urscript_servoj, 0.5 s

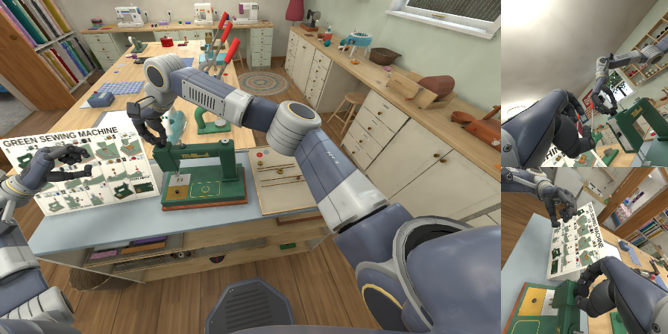R joints -13 94 -74 42 87 -67 -10, 571 198 271, 0 0 -100, 45 90 0, 19, tips 15 27 124, 24 59 125, 6 63 125, -10 42 57, -21 41 52. L joints 63 48 -30 59 126 -93 -76, 515 364 272, 46 -79 -41, -23 34 -91, 12, tips 17 -28 106, 17 -66 108, 6 -43 74, -10 -40 66, -21 -39 59. Torso joints 649. Base. Head -11 50. Camera 110 -12 626, 63 -13 -77, -20 -98 0
servoj([-0.2267, 1.6423, -1.2909, 0.7301, 1.5152, -1.1680, -0.1703]) # right
rq_move(204) # right
set_thumb([0.015, 0.027, 0.124]) # right
set_index([0.024, 0.059, 0.125]) # right
set_middle([0.006, 0.063, 0.125]) # right
set_ring([-0.010, 0.042, 0.057]) # right
set_little([-0.021, 0.041, 0.052]) # right
servoj([1.0992, 0.8405, -0.5276, 1.0254, 2.2054, -1.6217, -1.3285]) # left
rq_move(224) # left
set_thumb([0.017, -0.028, 0.106]) # left
set_index([0.017, -0.066, 0.108]) # left
set_middle([0.006, -0.043, 0.074]) # left
set_ring([-0.010, -0.040, 0.066]) # left
set_little([-0.021, -0.039, 0.059]) # left
set_torso([0.649])
set_base([0.000, 0.000, 0.0000])
set_head([-0.1998, 0.8687])

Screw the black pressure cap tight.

servoj([-0.2308, 1.7052, -1.4324, 0.8374, 1.3642, -1.1501, 0.3589]) # right
rq_move(243) # right
set_thumb([0.017, 0.048, 0.117]) # right
set_index([0.022, 0.050, 0.121]) # right
set_middle([0.006, 0.052, 0.120]) # right
set_ring([-0.011, 0.043, 0.056]) # right
servoj([1.0987, 0.8448, -0.5267, 1.0302, 2.2066, -1.6177, -1.3207]) # left
set_middle([0.006, -0.044, 0.073]) # left
set_torso([0.646])
set_base([0.000, 0.000, 0.0001])
